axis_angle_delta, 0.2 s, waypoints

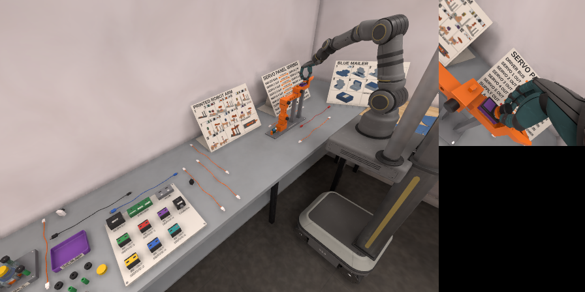R 525 -125 283, 0 0 -100, 100 1 0, 15, tips 12 25 104, 20 53 105, 5 51 105. Base. Camera -158 997 785, 66 -42 -62, -61 -79 -11

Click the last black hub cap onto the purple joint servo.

position: 0.0 0.0 0.2; gripper: 0.0; thumb: 0.1 0.9 -0.2; index: 0.0 -0.5 -0.1; middle: 0.0 -0.4 -0.2
base: 0.0 0.0 0.0
